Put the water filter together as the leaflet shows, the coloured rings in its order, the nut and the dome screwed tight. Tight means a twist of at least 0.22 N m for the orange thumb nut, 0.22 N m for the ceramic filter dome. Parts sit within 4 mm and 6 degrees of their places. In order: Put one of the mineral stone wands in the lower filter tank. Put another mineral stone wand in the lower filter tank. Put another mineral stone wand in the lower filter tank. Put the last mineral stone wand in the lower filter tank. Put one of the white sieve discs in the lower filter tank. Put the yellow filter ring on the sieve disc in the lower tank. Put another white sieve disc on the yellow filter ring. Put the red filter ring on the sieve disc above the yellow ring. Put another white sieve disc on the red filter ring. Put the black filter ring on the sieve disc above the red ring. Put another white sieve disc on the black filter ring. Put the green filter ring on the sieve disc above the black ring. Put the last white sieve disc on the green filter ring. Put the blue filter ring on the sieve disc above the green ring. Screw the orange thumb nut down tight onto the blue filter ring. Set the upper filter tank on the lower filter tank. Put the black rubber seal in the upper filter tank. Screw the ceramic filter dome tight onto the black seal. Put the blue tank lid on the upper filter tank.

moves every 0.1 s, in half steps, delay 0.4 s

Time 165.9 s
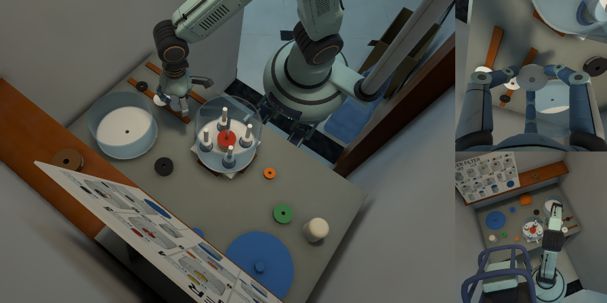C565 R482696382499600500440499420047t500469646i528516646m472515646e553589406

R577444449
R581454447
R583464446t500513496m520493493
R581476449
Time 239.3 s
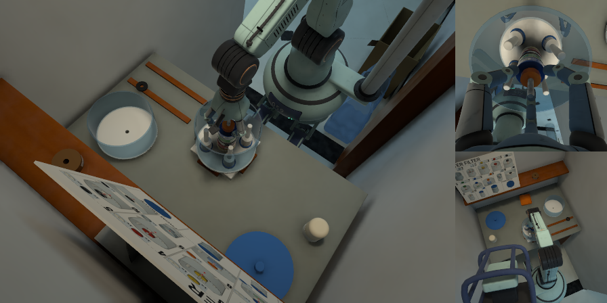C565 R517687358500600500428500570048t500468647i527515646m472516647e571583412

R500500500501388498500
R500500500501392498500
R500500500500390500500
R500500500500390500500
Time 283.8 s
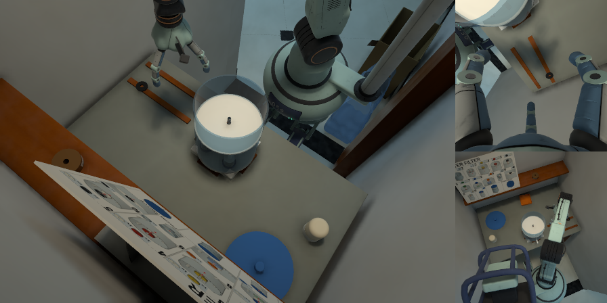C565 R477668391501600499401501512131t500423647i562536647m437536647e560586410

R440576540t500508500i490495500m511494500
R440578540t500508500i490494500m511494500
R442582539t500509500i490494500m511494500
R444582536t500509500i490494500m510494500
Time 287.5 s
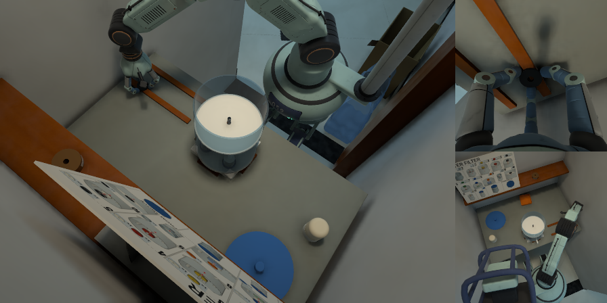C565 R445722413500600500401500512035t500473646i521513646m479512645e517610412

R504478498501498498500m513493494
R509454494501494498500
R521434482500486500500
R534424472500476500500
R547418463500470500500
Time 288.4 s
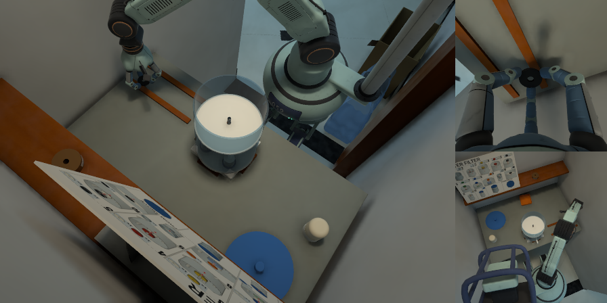C565 R451706409500600500400500499033t500474646i521513646m480512645e529600410

R551434461500462500500
R548436464500464500500
R547436463499464497500
R546438460499462497500
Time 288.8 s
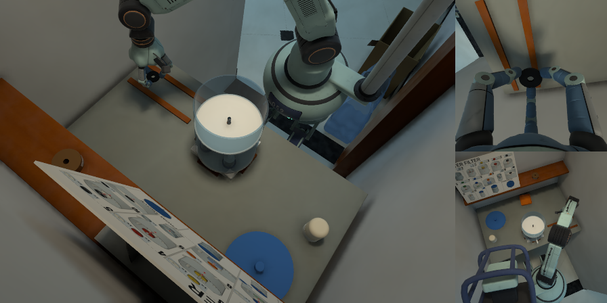C565 R462690399500600500404500472033t500474646i521513646m480512645e543592409

R549438460501462498500
R549438460500464500500i486490493
R550440458498462499500
R553444457499462497500
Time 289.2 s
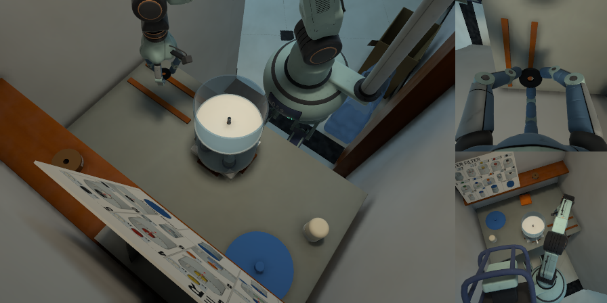C565 R472676391500600500416500446033t500474646i521513646m480512645e555587409

R559448455501462498500
R567460450500464500500
R576476444498464499500
R579498441499466497500
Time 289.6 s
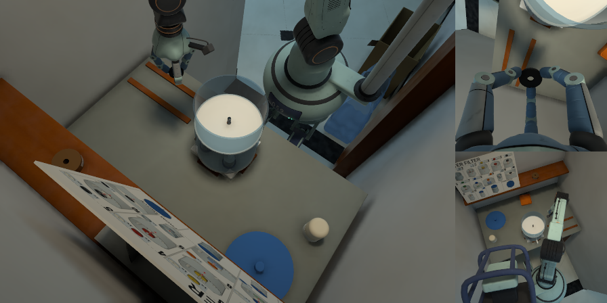C565 R483663383500600500434500425033t500474646i521512646m480512645e566584410

R582516441499470497500
R576536444498480499500
R570552449498488499500
R548560464498494499500
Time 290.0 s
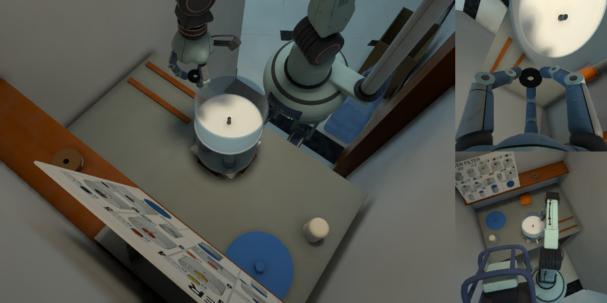C565 R498656371499600501457500410033t500474646i521512646m480512645e574582414

R528562478
R511554490
R504540498
R500522500
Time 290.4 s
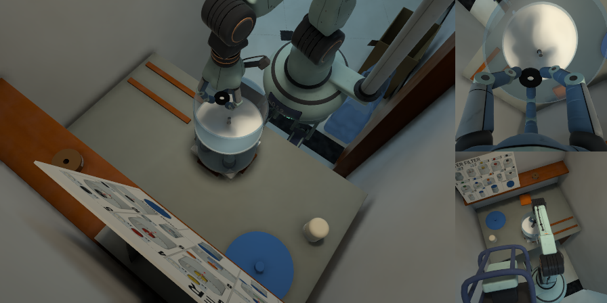C565 R514664360499600501470501404033t500474646i521512646m480512645e576582417

R500508500
hold
hold
hold
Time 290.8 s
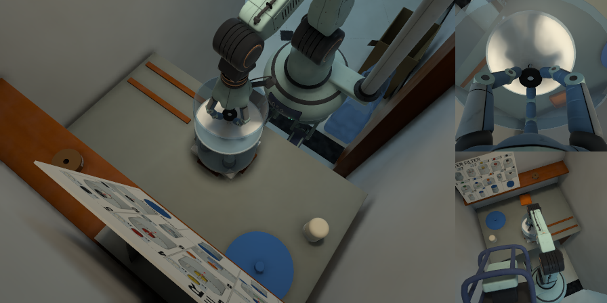C565 R517675358500600501471500404033t500474646i521512646m480512645e574582415

R498502499
R498504499
R498506499
R500508500
R500506500
R501504498
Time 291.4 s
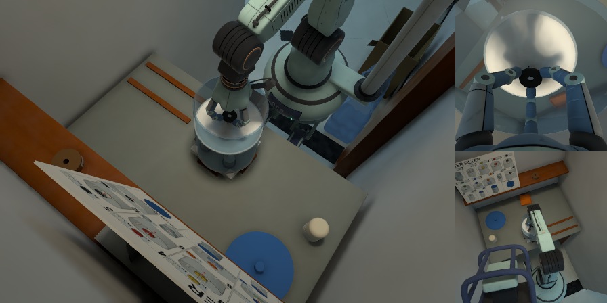C565 R516675357500600500471500404033t500474646i521512646m480512645e574582415

R500504500
hold
R500502500
R500504500
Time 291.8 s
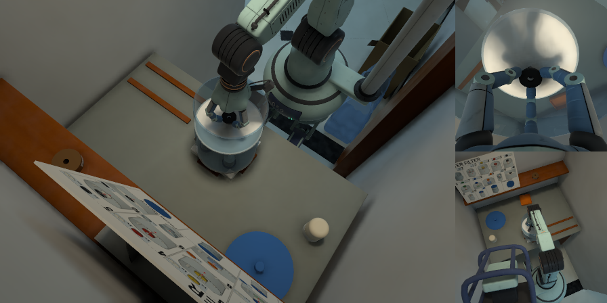C565 R516677357500600500471500404033t500474646i521512646m480512645e574582415

hold
R500502500
R500502500
R500504500
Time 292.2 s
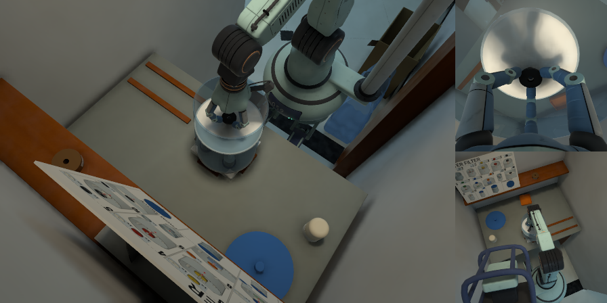C565 R516677357500600500471500404033t500474646i521512646m480512645e574583414

R500504500
Rm512494495
hold
hold
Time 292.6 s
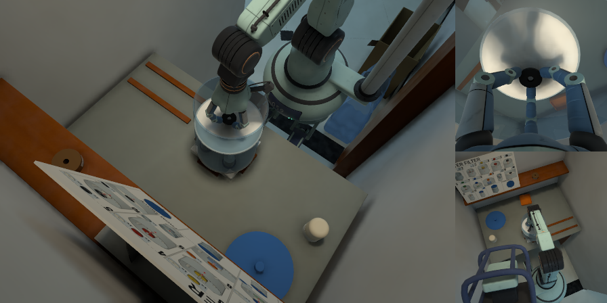C565 R516678357500600500471500404033t500474646i521512646m480512645e573583414

R500510500
R500520500t500508497i489492495m509495496
R500516500t500503499i496497499m503498499
R502506501t500499500i501501500m499501500
R503500502t500497500i503502500m497502500
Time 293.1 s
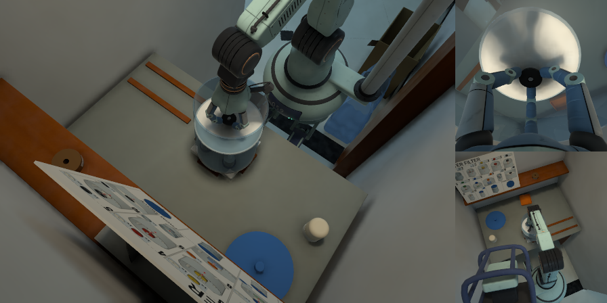C565 R516678357500600500471500404033t500474646i521512646m480512645e573583414

Rt500495500i504502500m496503500
Rt500489500i510506500m489506501
Rt500492500
hold
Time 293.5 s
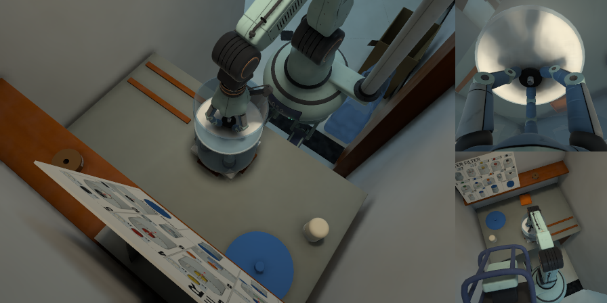C565 R517681357500600500471500404036t500472646i523513646m479513645e573583414

hold
R502478501
R503454499500498500500
R509430494500492500500
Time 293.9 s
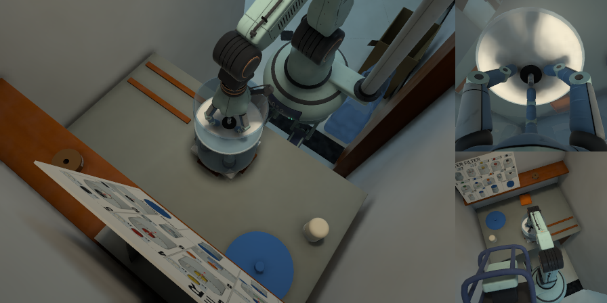C565 R517681358500600500471500404056t500463646i531518646m469518646e573583414

R516416482501484498500t500498500i501501500m498501500
R528414470501478498500
R540424459500472500500t500497500i502501500m497502500
R553446449500468500500
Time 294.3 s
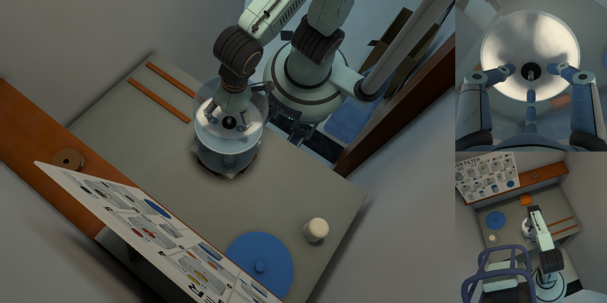C565 R517674357499600500472500404059t500463646i533519646m468519646e575582416

R563470441501466498500t500497500i503501500m497502500
R565490434501464498500t500498501
R566504433499464497500t500497501i503502501m497501501
R566516435498464499500m498501500
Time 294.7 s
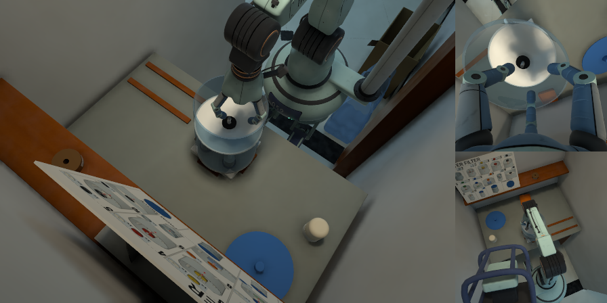C565 R524657350499600500489500401063t500460646i534520646m466520646e576582419

R563528438498462499500t500498500i502501500m498501500
R559538440499462497500
R557546439499464497500
R556550441498464499500
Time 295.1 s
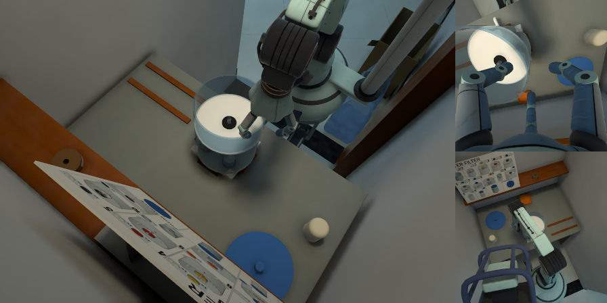C565 R538655336499600501516501401070t500457647i537521647m463522647e573583414

R558552442498462499500
R555556442498464499500
R554560440498464499500
R555562438498466499500
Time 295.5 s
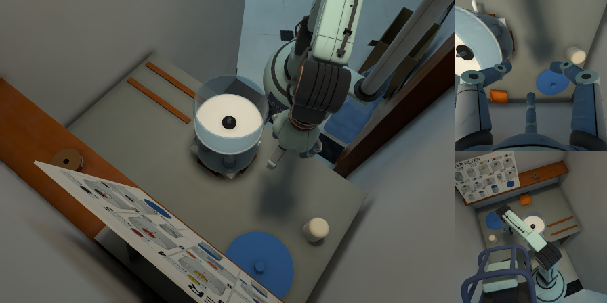C565 R551664323499600501542501409073t500456647i538522646m461522646e570585405

R558564437498468499500
R557566439498472499500
R555566442498476499500
R545566450498486499500
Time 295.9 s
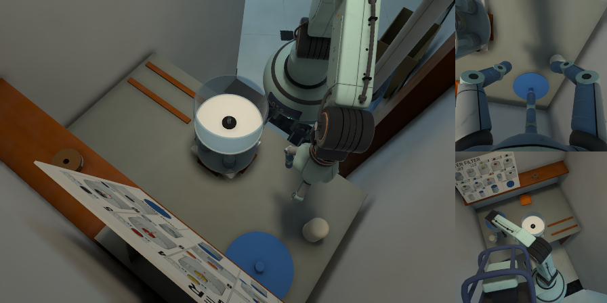C565 R563676310499600501565501424073t500455647i538522646m461522646e571589391

R537564460498494499500
R524554473
R511538486
R505520496
